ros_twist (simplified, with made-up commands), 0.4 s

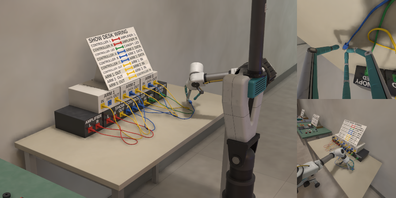R 634 -656 31, 39 -45 -81, 75 66 0, 20, tips 0 -35 199, 6 3 200, -6 3 200. Base. Camera -568 1484 940, 54 -76 -35, -81 -58 1

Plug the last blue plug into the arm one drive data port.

twist: {linear: {x: 0.000, y: 0.001, z: -0.041}, angular: {x: 0.01, y: 0.01, z: 0.01}}
gripper: {position: 0.019}
thumb: {thumb_x: 0.000, thumb_y: 0.000, thumb_z: 0.000}
index: {index_x: 0.000, index_y: 0.000, index_z: 0.000}
middle: {middle_x: 0.000, middle_y: 0.000, middle_z: 0.000}
cmd_vel: {linear: {x: 0.000, y: 0.000}, angular: {z: 0.000}}
